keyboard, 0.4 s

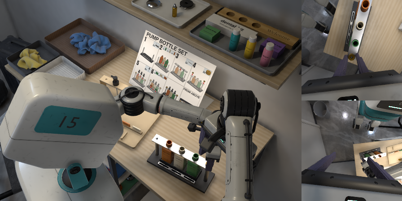R 173 757 432, 0 100 0, -54 0 84, 128. L 208 1078 640, 0 100 1, 18 -1 98, 34. Base. Camera 1226, -1 74 67, 100 1 0

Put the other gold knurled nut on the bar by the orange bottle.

L> a5 r44 w5 q1
